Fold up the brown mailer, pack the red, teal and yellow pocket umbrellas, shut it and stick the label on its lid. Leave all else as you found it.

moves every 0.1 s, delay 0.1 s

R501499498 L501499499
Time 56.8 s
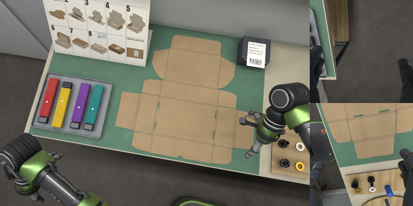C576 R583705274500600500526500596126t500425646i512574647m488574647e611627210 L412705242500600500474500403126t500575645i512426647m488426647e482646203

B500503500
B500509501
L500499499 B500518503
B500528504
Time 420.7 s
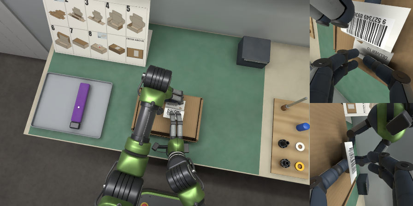C576 R518716292500517599508402516031t500471646i512519647m488519646e561697165 L522726311560580494420560508007t500511644i512488647m488487647e476680232

Lt500522506
Rt500503499
hold
Lt500523505
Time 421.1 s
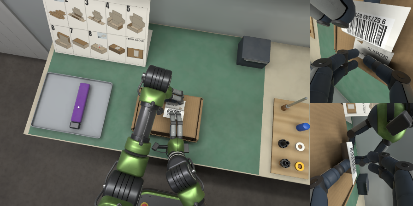C576 R518716292500516599508402516028t500474646i512519647m488519646e561697165 L522725311560580494420560508007t500512645i512488647m488487647e476680232

Rt500501500
hold
Lt500523505
Lt500524505
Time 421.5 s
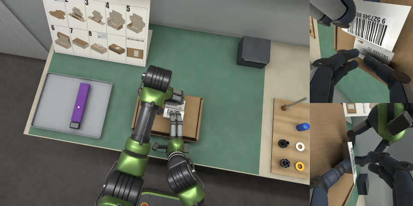C576 R518716292500517599508402516027t500475645i512519647m488519646e561697165 L522725311560580494420560508007t500512645i512488647m488487647e476680232

hold
hold
Lt500525505
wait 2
Rt500499500 Lt500525505
hold
Lt500526505
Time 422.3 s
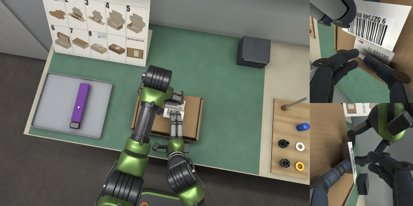C576 R518716292500516599508402516027t500475645i512519647m488519646e561697165 L522725311560580494421560508008t500513645i512488647m488487647e476680232

Rt500500501
hold
hold
Lt500526505
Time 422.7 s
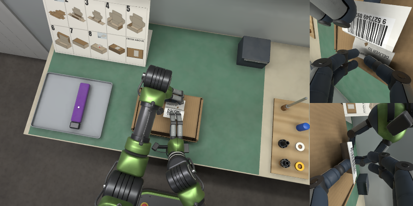C576 R518716292500517599508402516027t500475646i512519647m488519646e561697165 L522725311560580494421560508008t500513645i512488647m488487647e476680232

hold
Rt500500499
hold
hold
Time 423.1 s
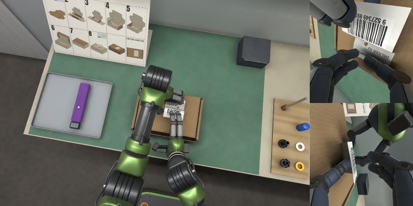C576 R518716292500517599508402516027t500475646i512519647m488519646e561697165 L522725311560580494421560508008t500513645i512488647m488487647e476680232

hold
R499500498 Lt500527505
R499499496
R498499494
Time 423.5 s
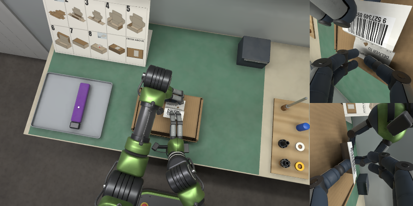C576 R518716292500516599508402516027t500475645i512519647m488519646e561697165 L522725311560580494421560508008t500513645i512488647m488487647e476680232

R498499494
R499499494
R499499495
R500500497
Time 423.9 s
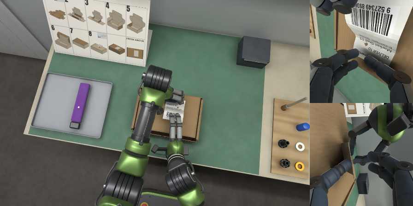C576 R517716290500517599508402516027t500475645i512519647m488519646e561698164 L522725311560580494421560508009t500513645i512488647m488487647e476680232

hold
R500500499 Lt500527505
R500500499t500501500
hold
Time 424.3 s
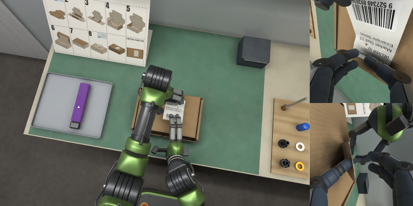C576 R517716290500516599508402516028t500474645i512519647m488519646e562698163 L522725311560580494421560508009t500513645i512488647m488487647e476680232

hold
R500500499 L498510498
R500500498t500502500 L498512498
R499500497 L498513497
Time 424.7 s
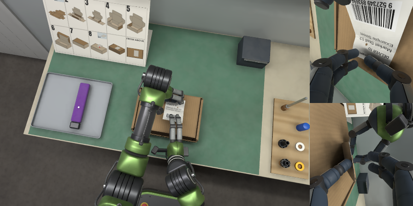C576 R517716289500516599508402516028t500474646i512519647m488519646e562698163 L522725311560580494421560508009t500513645i512488647m488487647e476680232

R499500496 L499513497t500528506
R499500495t500503499 L499513497
R498499493 L499513497t500529506
R498499491 Lt500530506
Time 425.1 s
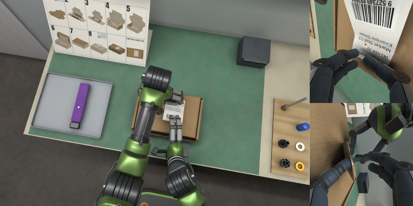C576 R517716288501516599508402516029t500473646i512519647m488519646e562698163 L522725311560580495420560509007t500512645i512488647m488487647e476680232

R498498490t500506498 Lt500531506
R497498489
R497498488t500509497 Lt500532506
R497498488t500511497
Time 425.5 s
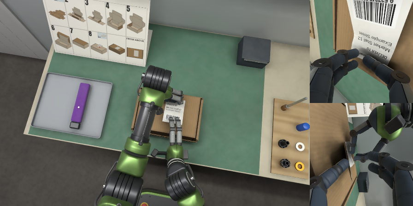C576 R517716287501516599507402516032t500469647i512519647m488519646e563698161 L522726311560580494420560508006t500511645i512488647m488487647e476680231

R497497488t500512496 Lt500533506
Rt500513496
Rt500514495 Lt500534506
Rt500515495 L501512499500500500500
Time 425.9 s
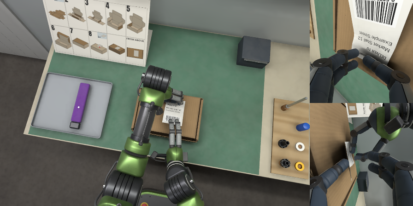C576 R517716285501516599507401515033t500469647i512519647m488519646e563698160 L521725311560580494420560508006t500511645i512488647m488487647e476680231

hold
Rt500500501 Lt500534505
Rt500497503 Lt500534505
Lt500534505
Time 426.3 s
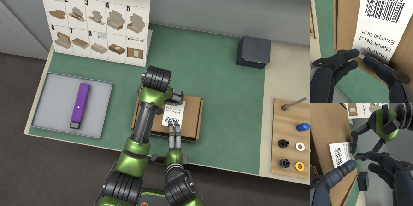C576 R516716283500516599508402516019t500483643i512519647m488519646e564698159 L522725311560580495421560509008t500512645i512488647m488487647e476680232

hold
R500501502
R500501503
hold
